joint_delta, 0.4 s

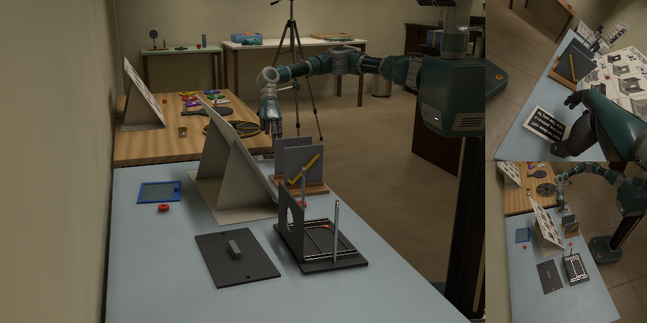R joints 96 55 -103 81 130 -68 -73, 558 -209 80, 1 1 -100, 2 100 1, 77, tips 15 1 124, 24 93 125, 6 93 125, -10 40 66, -21 39 60. Torso joints 580. Base. Camera 786 1408 575, -6 -94 -33, -100 8 -2

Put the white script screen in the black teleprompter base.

R484498494497500518487501t500500500i500500500m500500500r500500500l500500500
